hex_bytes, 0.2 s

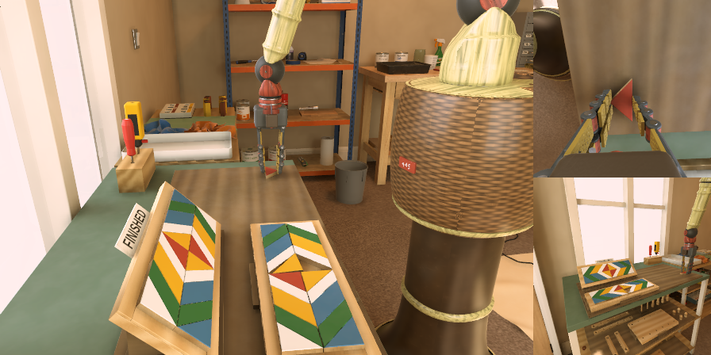R 8 404 1124, 0 100 0, -100 0 -9, 34. Base. Camera 445, 0 37 93, 100 1 0

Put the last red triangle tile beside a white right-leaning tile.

85C7F4734804802847C89800800800
